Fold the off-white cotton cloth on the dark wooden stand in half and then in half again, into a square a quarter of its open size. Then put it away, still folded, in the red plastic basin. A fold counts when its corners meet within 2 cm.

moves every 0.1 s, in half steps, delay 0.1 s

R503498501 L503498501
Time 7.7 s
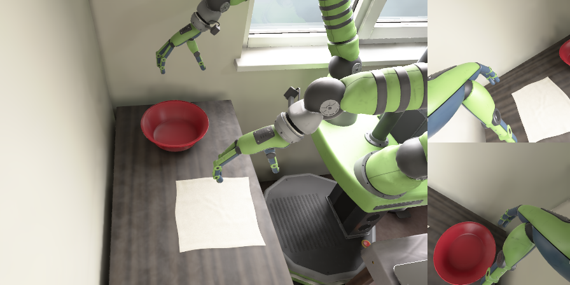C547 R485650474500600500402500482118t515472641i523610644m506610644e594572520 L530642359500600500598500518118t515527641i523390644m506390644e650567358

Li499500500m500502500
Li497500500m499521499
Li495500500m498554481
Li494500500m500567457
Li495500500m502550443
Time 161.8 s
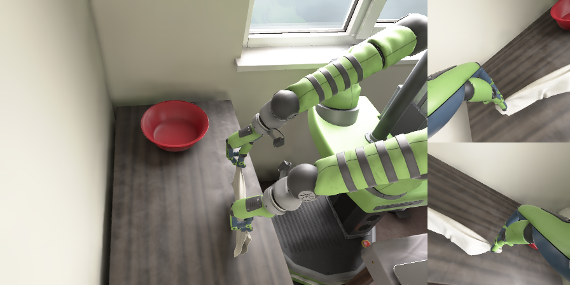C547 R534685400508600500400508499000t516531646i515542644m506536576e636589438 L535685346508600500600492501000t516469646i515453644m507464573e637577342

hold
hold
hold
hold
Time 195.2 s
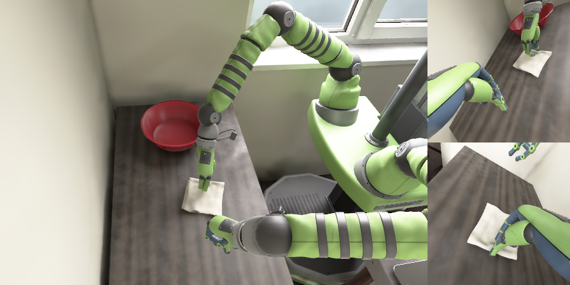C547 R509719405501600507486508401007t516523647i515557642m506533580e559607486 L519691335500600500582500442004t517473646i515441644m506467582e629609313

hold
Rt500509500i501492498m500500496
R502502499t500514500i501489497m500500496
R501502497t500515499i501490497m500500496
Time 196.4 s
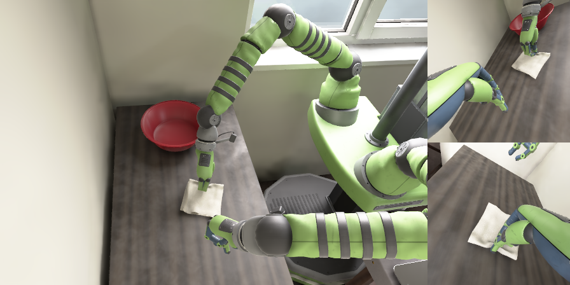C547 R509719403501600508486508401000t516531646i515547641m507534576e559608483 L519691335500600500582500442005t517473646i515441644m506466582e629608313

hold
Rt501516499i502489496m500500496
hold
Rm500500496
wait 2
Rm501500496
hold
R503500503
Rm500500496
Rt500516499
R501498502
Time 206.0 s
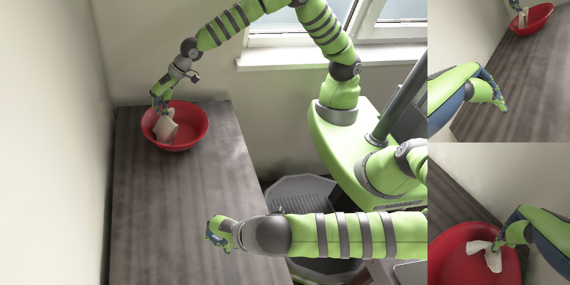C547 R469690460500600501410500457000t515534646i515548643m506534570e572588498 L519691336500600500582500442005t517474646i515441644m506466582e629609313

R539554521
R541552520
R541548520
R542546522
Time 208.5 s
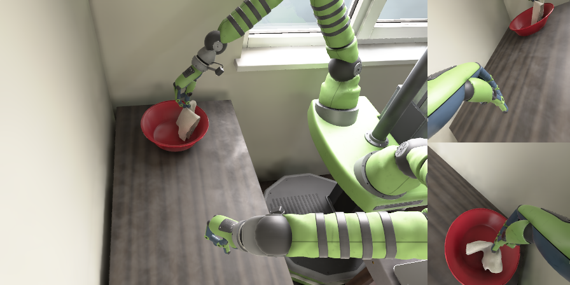C547 R489681469499600500410500457000t515533646i515548643m506534570e588575508 L519691336500600500582500442005t517474646i515441644m506466582e629609313

R533398517
R542410523
R555434527
R563458532
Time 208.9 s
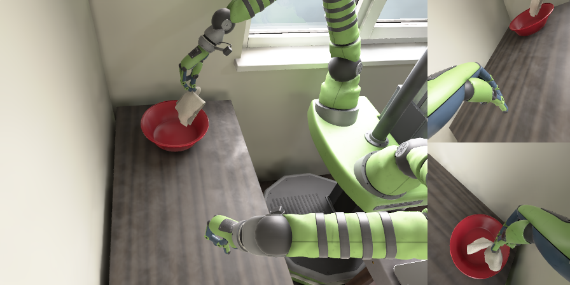C547 R495666472499600500410499457000t515533646i515548643m506534570e599569513 L519691336500600500582500442005t517474646i515441644m506466582e629609313

R570480533
R571494535
R568500532e551484535
R559502527e544488532
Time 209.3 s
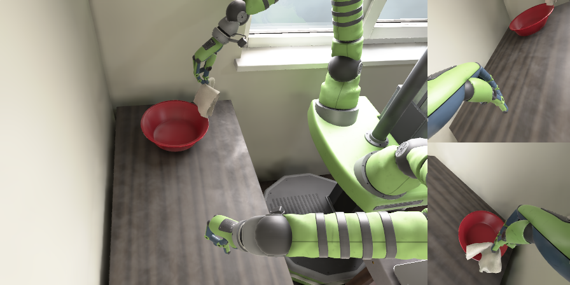C547 R507663478499600500410499457000t515533646i515548643m506534570e609565520 L519691336500600500582500442005t517474646i515441644m506466582e629609313

R540500518e527494519 Lt499504498
R522500510e513498510
Re503500501
hold
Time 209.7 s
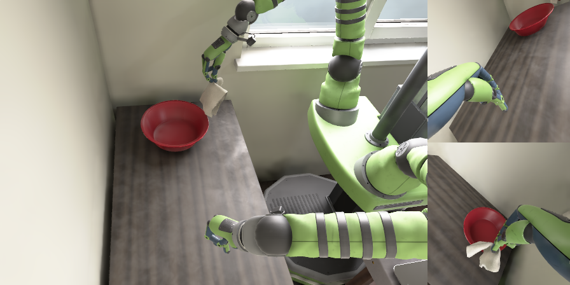C547 R511664480499600500410500457000t515533646i515548643m506534570e613565523 L519691336500600500582500442003t517472646i515441644m506466582e629609313

hold
hold
Lt499506499
hold
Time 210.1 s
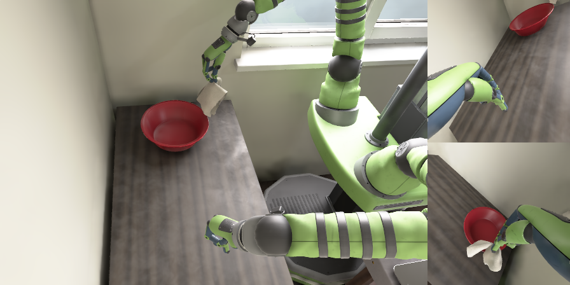C547 R512664480500600501410500457000t515533646i515548643m506534570e613565523 L519691336500600500582500442003t517472646i515441644m506466582e629609313

hold
R522504495
R543510489
R560520482
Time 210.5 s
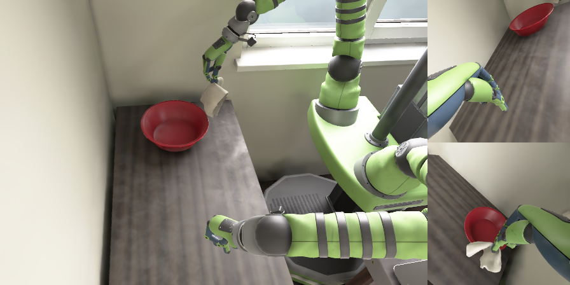C547 R514664479500600501410500457000t515533646i515548643m506534570e615564523 L519691336500600500582500442004t517473646i515441644m506466582e629609313

R562530478
R548542475
R529554475 L501498502
R503558477
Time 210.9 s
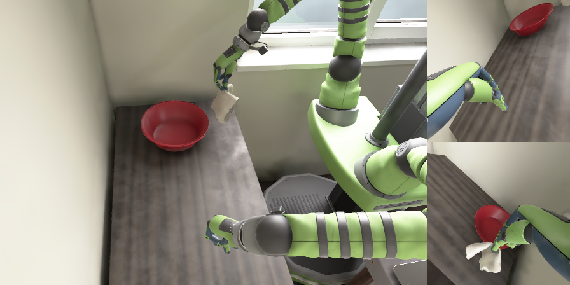C547 R522671475499600500410500457000t515533646i515548643m506534570e617563521 L519691336500600500582500442004t517473646i515441644m506466582e629609313

R483558479
R463548483
R451540486
R443532489
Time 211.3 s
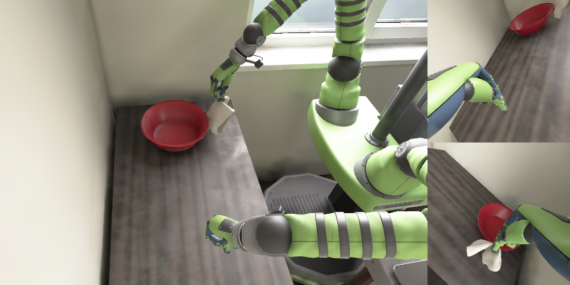C547 R519679471500600501410500457000t515533646i515548643m506534570e611565516 L519691336500600500582500442004t517473646i515441644m506466582e629609313

R442528490498500501500
R440526491
R440526491
R444528491
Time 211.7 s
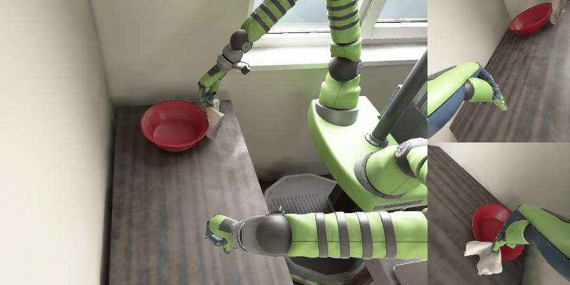C547 R508685469500600500410500457000t515533646i515548643m506534570e600569512 L519691336500600500582500442004t517473646i515441644m506466582e629609313

R447528492
R452528494
R456528494
R458530494
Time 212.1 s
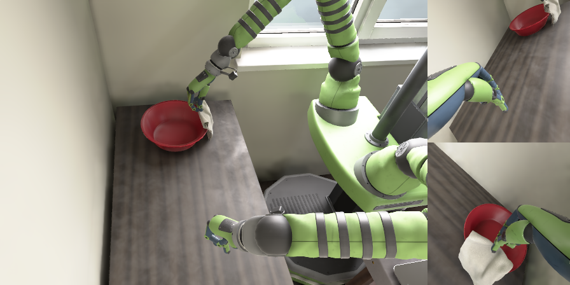C547 R498690467500600500410500457000t515533646i515548643m506534570e588575510 L519691336500600500582500442004t517473646i515441644m506466582e629609313

R461530495
R463530494
R465528495
R477518497
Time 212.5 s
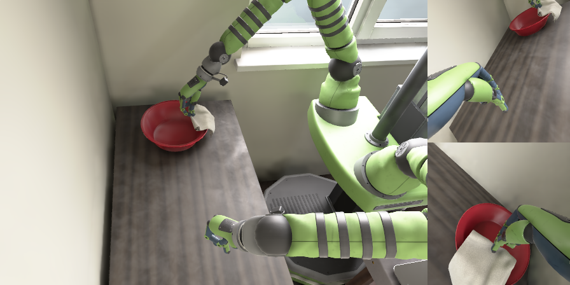C547 R492695466500600500410500457000t515533646i515548643m506534570e583578508 L519691336500600500582500442004t517473646i515441644m506466582e629609313

R489508500
hold
hold
Lm500500499
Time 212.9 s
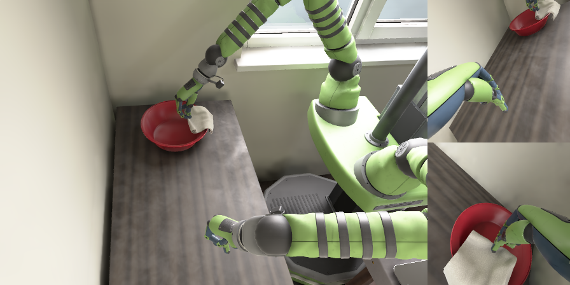C547 R489697466500600500410500457000t515533646i515548643m506534570e579581508 L519691336500600500582500442004t517473646i515441644m506466582e629608313

hold
Lt498504499
R496500502
R482506499
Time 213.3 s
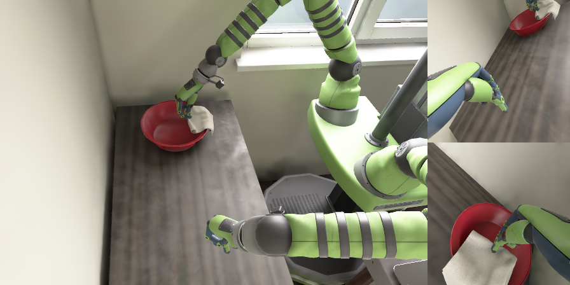C547 R489697466500600500410500457000t515533646i515548643m506534570e579581508 L519691336500600500582500442004t517473646i515441644m506466581e629609313

R466512497
R456516493
R451516492
R450518490
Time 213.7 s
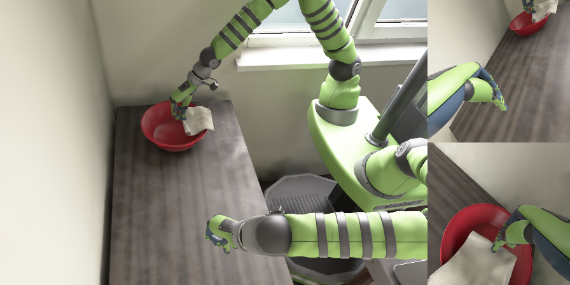C547 R484699465500600500410500457000t515533646i515548643m506534570e576584507 L519691336500600500582500442004t516473646i515441644m506466581e629609313

R451518492 Lm500500501
R453520491
R456520494
R459522495
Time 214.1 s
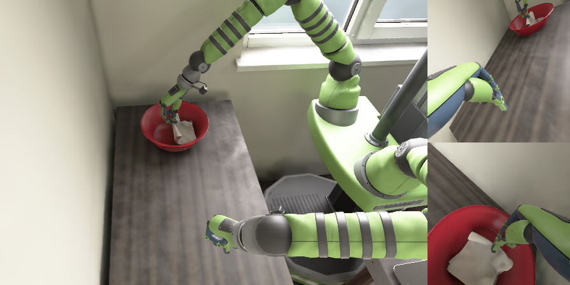C547 R474703463500600500410500457000t515533646i515548643m506534570e568591505 L519691336500600500582500442004t516473646i515441644m506467582e629608313

R462522497
R465524493
R470526495
R475526497
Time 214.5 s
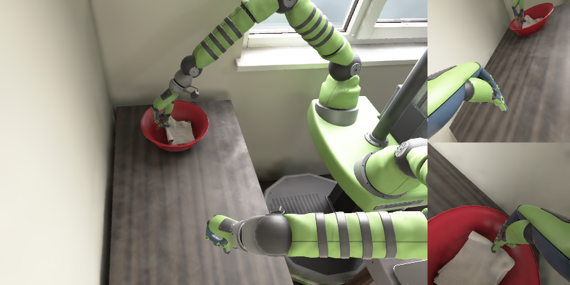C547 R467708462500600500410500457000t515533646i515548643m506534570e563598503 L519691336500600500582500442004t516473646i515441644m506467582e629608313

R482526499
R487526499
R494524500
R496516502
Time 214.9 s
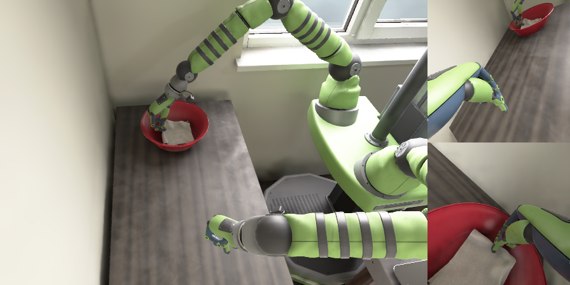C547 R465713461500600500410500457000t515533646i515548643m506534570e559602503 L519691336500600500582500442004t516473646i515441644m506467582e629608313

hold
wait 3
Rt501512499i502490495m500501499
Rt500501500i501501498m500500502
Rt500490500i500511500m500499509
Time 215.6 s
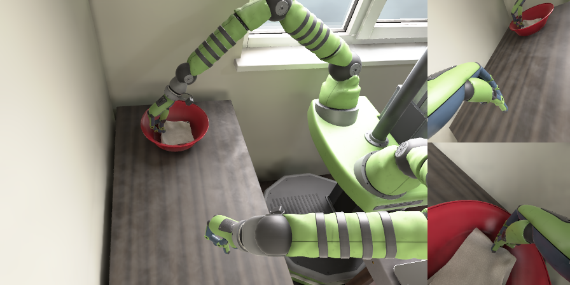C547 R464714461500600500410500457000t515533646i515548643m506534570e559602503 L519691336500600500582500442004t516473646i515441644m506467582e629608313

Rt499487500i499513501
Rt498487500i499512502m500500506
Rt499493500i500505501m500501504
Rt499497500i500501500m501500503
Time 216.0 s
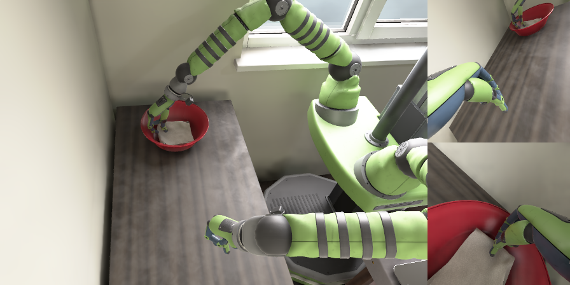C547 R464714461500600500410500457010t516523647i515562644m506533577e559602503 L519691336500600500582500442004t516473646i515441644m506467582e629608313

Rm501500503
Rm500501503
Rt499499499
R505482502m500501503
R507458501
R510434502 Lt499505499
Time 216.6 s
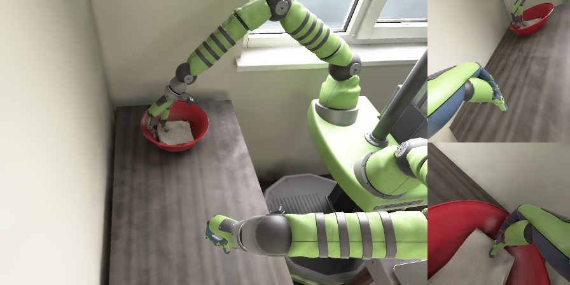C547 R464713461500600500410500457010t517523647i515562644m506533580e559602503 L519691336500600500582500442004t516473646i515441644m506467582e629608313

R512420504
R519416505m500501502
R529416503
R550422505
